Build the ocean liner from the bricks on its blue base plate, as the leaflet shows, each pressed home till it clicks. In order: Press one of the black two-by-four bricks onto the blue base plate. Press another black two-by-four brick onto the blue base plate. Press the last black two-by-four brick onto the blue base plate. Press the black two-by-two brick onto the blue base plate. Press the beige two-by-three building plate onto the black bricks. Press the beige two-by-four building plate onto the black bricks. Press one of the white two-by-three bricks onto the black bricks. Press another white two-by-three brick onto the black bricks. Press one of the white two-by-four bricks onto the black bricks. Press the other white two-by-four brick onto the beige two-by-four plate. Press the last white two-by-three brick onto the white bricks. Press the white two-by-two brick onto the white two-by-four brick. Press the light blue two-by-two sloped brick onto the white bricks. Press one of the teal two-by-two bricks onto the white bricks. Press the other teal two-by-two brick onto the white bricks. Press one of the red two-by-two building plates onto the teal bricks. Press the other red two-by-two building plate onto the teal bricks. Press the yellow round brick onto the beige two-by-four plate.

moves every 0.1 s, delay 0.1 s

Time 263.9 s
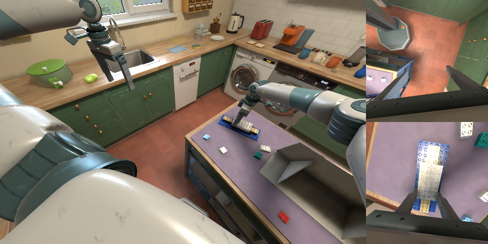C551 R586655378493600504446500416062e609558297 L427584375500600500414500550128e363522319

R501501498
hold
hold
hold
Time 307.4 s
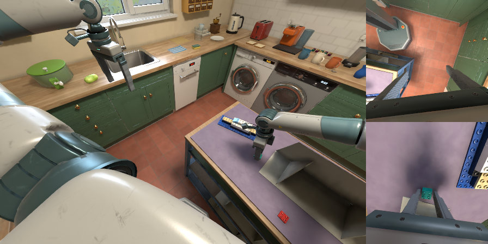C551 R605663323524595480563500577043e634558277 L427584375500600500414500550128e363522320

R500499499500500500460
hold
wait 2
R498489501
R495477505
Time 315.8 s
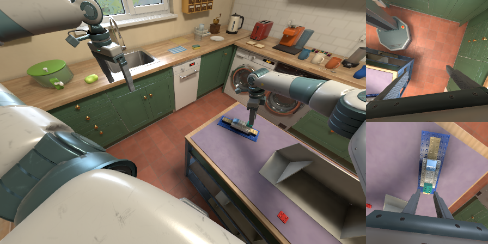C551 R602640367526595483554501584044e607552299 L427585375500600500414500550128e363522320

R493499491502501502500
R484499482503502504500
R472499468505502506500
R463500459505503508500
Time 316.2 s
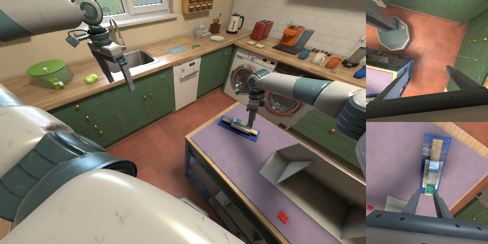C551 R599640363523596484555500583044e610551297 L427585375500600500414500550128e363522319

R458501452506503509500e533490476
R456502450506504510500
R459506447506505509500
R463511444505506509500
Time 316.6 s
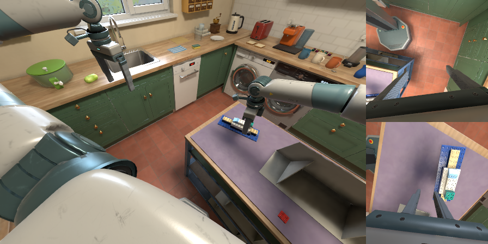C551 R585639349514599491558499581044e621546289 L427584375500600500414500550128e363522320

R467514442505507508500
R470515441505507508500
R476515442504507507500
R484514442503507507500
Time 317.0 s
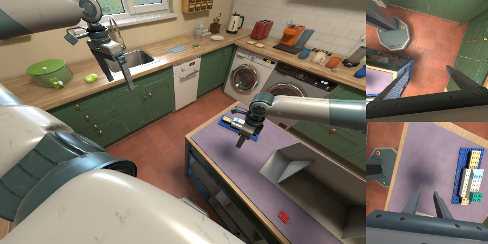C551 R574644330505600498564499577044e631548280 L427584375500600500414500550128e363522320

R497511442502507505500
R509509441501507503500e528506464
R518509439500506501500
R522509439499506500500
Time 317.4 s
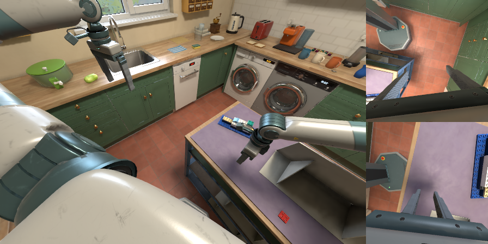C551 R574648310500600501570500571044e640551269 L427584375500600500414500550128e363522320

R525508440499505500500
R529506443499504500500e527504448
R533504446
R537502448
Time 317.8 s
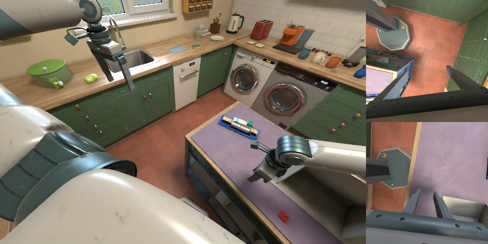C551 R582651291500600500574500567044e650554253 L427584375500600500414500550128e363523320

R539503448e523498432
R540503449
R540502450
R540501450e511496423
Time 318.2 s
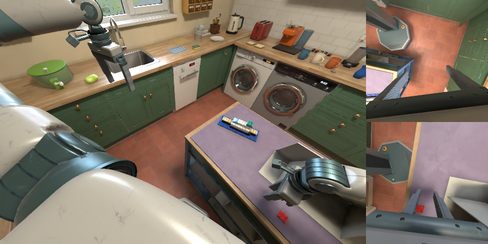C551 R595653274499600500575500567044e658554230 L427585376500600500414500550128e362523320

R540501450
R539501449e500505412
R539500449
R539499449
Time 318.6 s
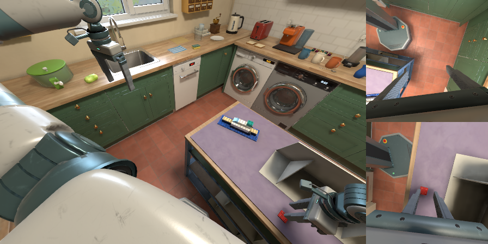C551 R609652257499600500574500567044e661553202 L427584376500600500414500550128e363522320

R536498448
R533498446
R530497445
R528497443
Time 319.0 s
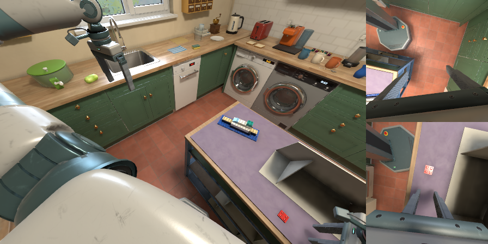C551 R621652240499600500574500567044e655555171 L427584376500600500414500550128e362522321

R527497442
R527498440
R527500440e449506433
R526502442
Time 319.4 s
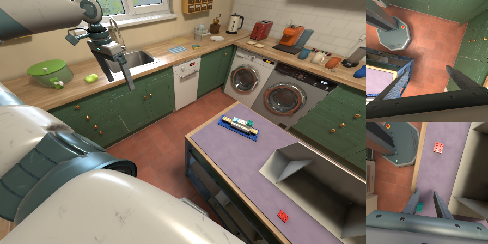C551 R631651221499600500574500567044e641556144 L427584376500600500414500550128e363522321

R521503452
R516503463
R509502479
R504501490
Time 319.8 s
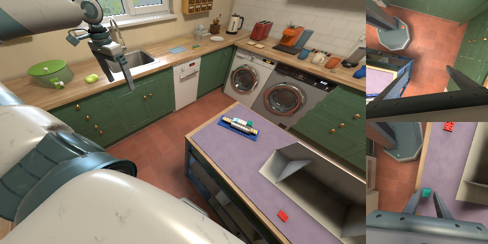C551 R638653205499600500574500567044e627557128 L427584376500600500414500550128e363522322

R501500497
hold
hold
hold
R500505499
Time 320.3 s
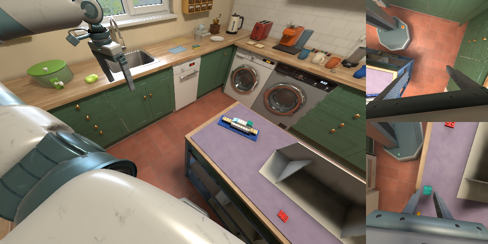C551 R639653204500600500574500567044e625557126 L427584376500600500414500550128e363522321

R501511500
R501518500
R501520501
R499520500
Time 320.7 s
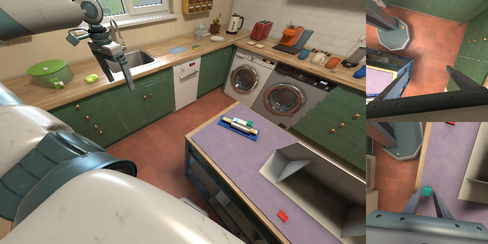C551 R639657204500600500574501567044e627557127 L427584376500600500414500550128e363522321

R499516500e505503504
R499511499
R499506499
hold
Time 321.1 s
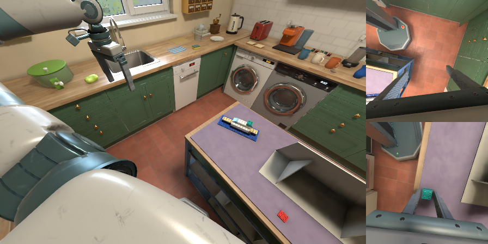C551 R639663204500600500574500567044e629557129 L427584376500600500414500550128e363522321

R499501500
hold
hold
hold
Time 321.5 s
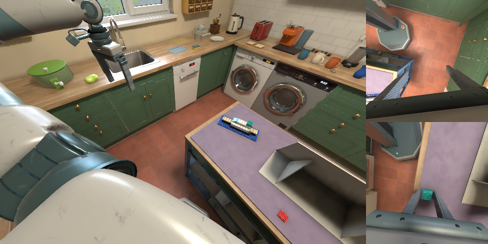C551 R639663204500600500575500567044e629557130 L427584376500600500414500550128e363522321

R500499499501500500460
R500499499501500500460
R500499499500500500465
hold
hold
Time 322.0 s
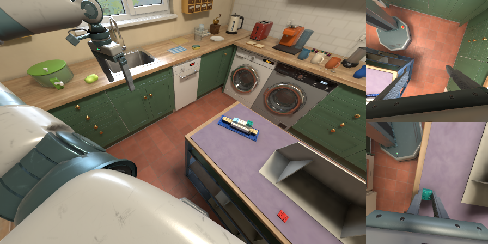C551 R639663204500600500575500567030e629557129 L427584376500600500414500550128e363522321

hold
hold
hold
R499488499
R498477502
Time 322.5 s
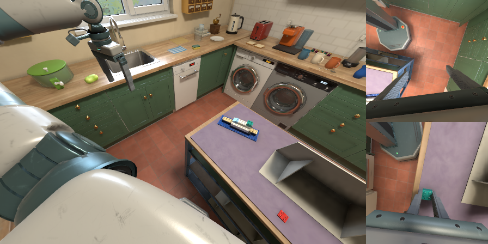C551 R639663204500600500574500567030e629557130 L427584376500600500414500550128e363522321

R493472517
R486476533
R480483548500500500500
R477488555
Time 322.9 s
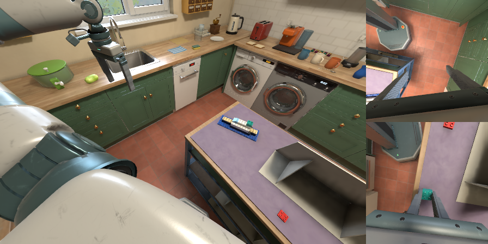C551 R637655209500600500575500567030e631557131 L427584376500600500414500550128e363522322

R474494558
R472497557
R470499556
R468498556
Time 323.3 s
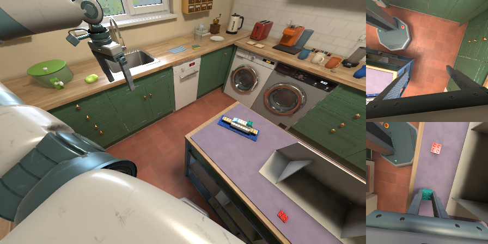C551 R629653228500600499575500567030e646555151 L427584376500600500414500550128e363522321

R466498556
R464497554
R462496551
R460496549501499501500e513501584
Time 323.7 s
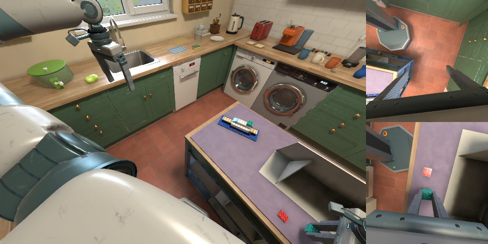C551 R618652247500600499575500566030e658555179 L427584376500600500414500550128e363522321

R459498548
R459499549501498500500
R460499549
R460498549
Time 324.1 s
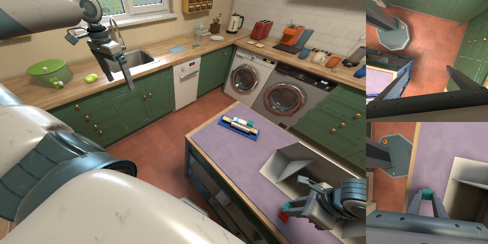C551 R604651264500600500574500567030e661555208 L427584376500600500414500550128e363522320

R460497548500499501500e486503577
R459497547500499501500
R459497548
R460497548501499500500e475502567
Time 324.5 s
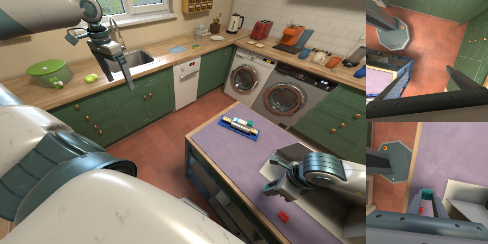C551 R591651281500600499573501568030e657557235 L427584376500600500414500550128e363522320

R467493552501497500500
R475488556501495500500
R481486558501494500500
R484485558501494500500
